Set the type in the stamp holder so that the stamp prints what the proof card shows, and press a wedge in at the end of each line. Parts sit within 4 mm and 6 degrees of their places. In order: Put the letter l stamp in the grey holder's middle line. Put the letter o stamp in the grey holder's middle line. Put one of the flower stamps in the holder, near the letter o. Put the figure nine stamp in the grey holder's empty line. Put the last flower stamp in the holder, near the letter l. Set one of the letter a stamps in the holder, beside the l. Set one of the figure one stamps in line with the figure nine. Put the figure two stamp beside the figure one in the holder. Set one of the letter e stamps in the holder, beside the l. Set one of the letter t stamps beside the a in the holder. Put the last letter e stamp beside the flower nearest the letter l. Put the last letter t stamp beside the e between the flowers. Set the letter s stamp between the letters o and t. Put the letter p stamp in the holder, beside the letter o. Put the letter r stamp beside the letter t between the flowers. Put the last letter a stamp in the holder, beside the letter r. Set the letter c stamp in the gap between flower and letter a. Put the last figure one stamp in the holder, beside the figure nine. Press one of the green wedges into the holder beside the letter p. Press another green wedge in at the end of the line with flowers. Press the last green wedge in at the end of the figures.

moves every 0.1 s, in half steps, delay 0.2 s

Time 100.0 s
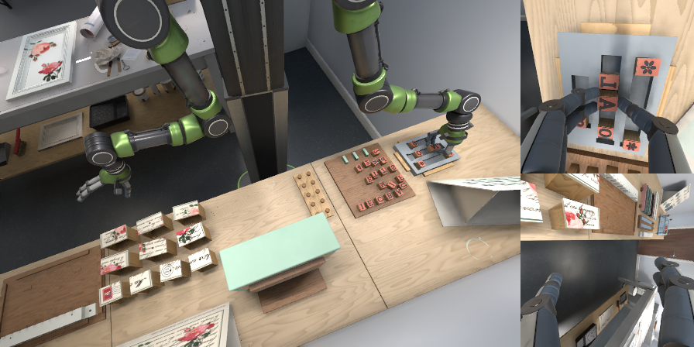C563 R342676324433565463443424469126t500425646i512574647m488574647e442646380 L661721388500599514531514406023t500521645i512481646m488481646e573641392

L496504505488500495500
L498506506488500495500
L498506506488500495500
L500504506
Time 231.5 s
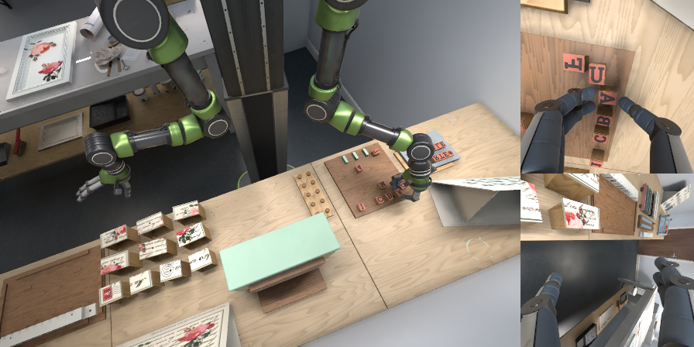C563 R341676324433565463443424469126t500425646i512574647m488574647e442646380 L615722338498600504540504408031t500525645i512476647m488476647e534648391

hold
L499502502
hold
Lt500497500i500504500m500505500
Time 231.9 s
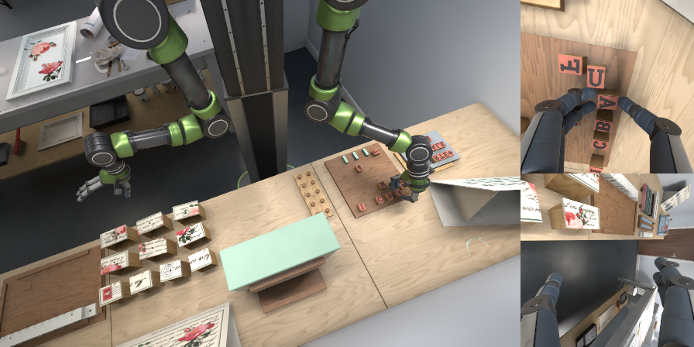C563 R341676324433565463443424469126t500425646i512574647m488574647e442646380 L615724339498600504540504408031t500525645i512476647m488476647e535648391

Lt500496500i500505500
Lt500496500i500505500m500506500
Lt500501500i500505500m500506500
Lt500498499i500502499m500502499
Lt500494498i500503498m500504498
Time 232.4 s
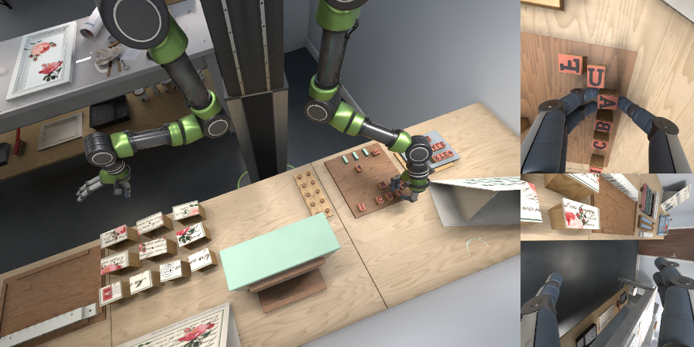C563 R341676324433565463443424469126t500425646i512574647m488574647e442646380 L615724339498600504540504408025t500523645i512480647m488481647e535648391

Lt500490497i500504498m500505498
Lm500506498
Li500506499
hold
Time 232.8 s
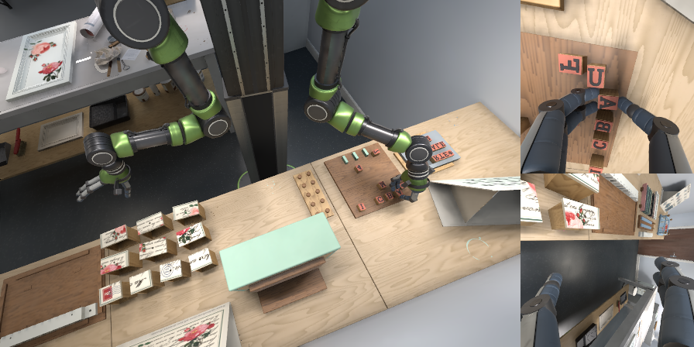C563 R341676324433565463443424469126t500425646i512574647m488574647e442646380 L615724339498600504540504408023t500522645i512480646m488481647e535648391

hold
L502488501i500506498
L500478500
L500462500
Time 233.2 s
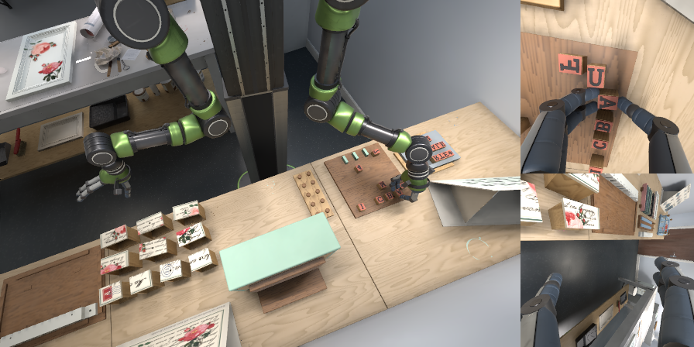C563 R341676324433565463443424469126t500425646i512574647m488574647e442646380 L615723338498600504540504408023t500522645i512481646m488481647e535648391

L497452500
L502450504
L507458511
L520474522499502502500
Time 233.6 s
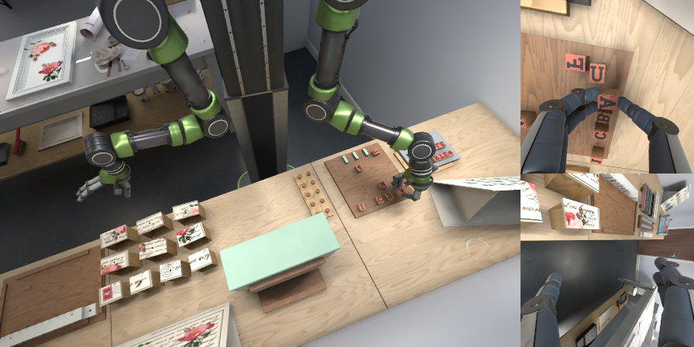C563 R341676324433565463443424469126t500425646i512574647m488574647e442646380 L615717338498600504540504408023t500522645i512481646m488481647e534648391

L536488535
L558496552499504502500
L577500567500504500500
L588500579500504500500
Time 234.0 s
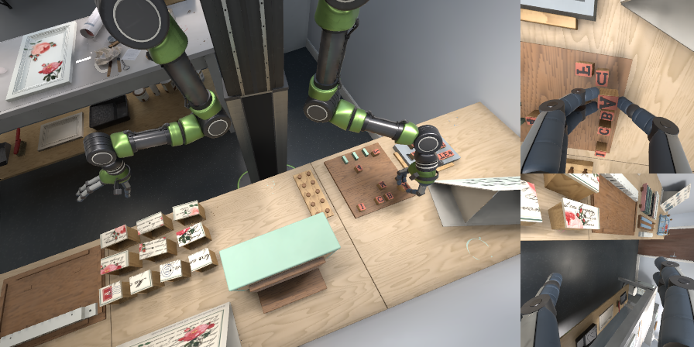C563 R341676324433565463443424469126t500425646i512574647m488574647e442646380 L621714344497600503539504408023t500522645i512481646m488481647e536648390

L592498586501506498500
L594498587
L592498586500506500500
L589496583500506500500
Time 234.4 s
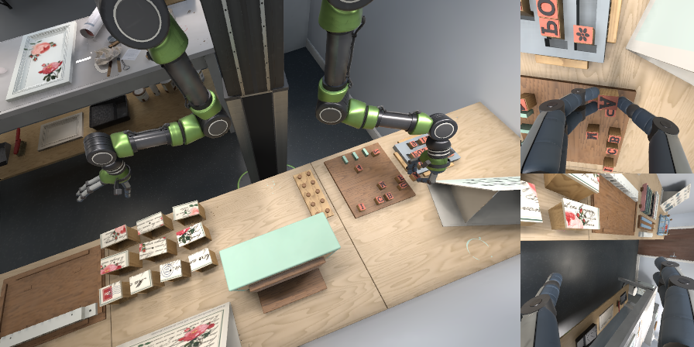C563 R341676324433565463443424469126t500425646i512574647m488574647e442646380 L634714356498600503536504407023t500522645i512481646m488481647e545647388

L586496578500506500500
L575502569
L563508556501504498500
L543518539
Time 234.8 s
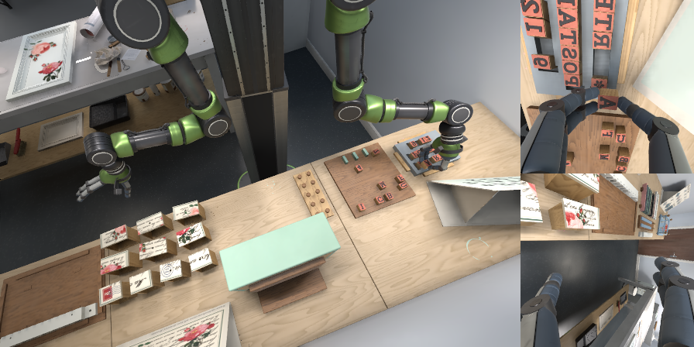C563 R341676324433565463443424469126t500425646i512574647m488574647e442646380 L648714368497600503534504406023t500522645i512481646m488481647e559645388

L526522525
L512522513
L503520505
L500512503
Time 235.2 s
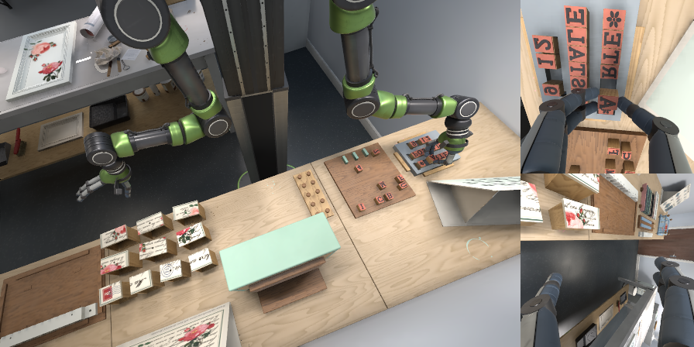C563 R342676324433565463443424469126t500425646i512574647m488574647e442646380 L654717373498600503533504406023t500522645i512481646m488481647e565644389

hold
hold
hold
L499500502
L503502500507500501500
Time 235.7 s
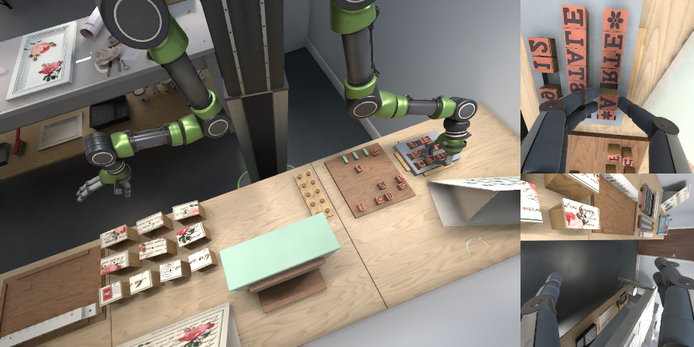C563 R342676324433565463443424469126t500425646i512574647m488574647e442646380 L654719373498600504533504406023t500522645i512481646m488481647e566643389

L506506500514500502500
L507508498519500503500
L504508495519500503500
L503506497513500503500
L498506499
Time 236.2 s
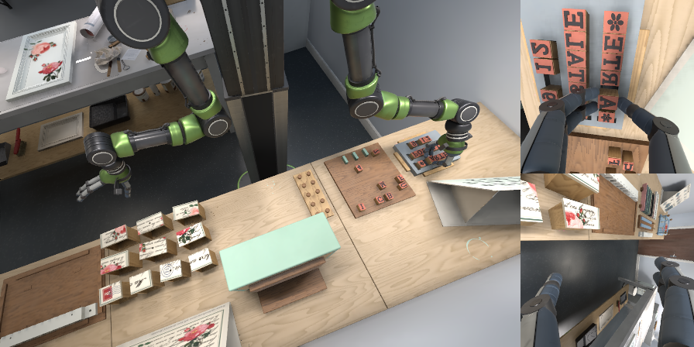C563 R341676324433565463443424469126t500425646i512574647m488574647e442646380 L655720373497599511532511406023t500522645i512481646m488481647e568643388

L498504499
hold
L498500499
L498502499
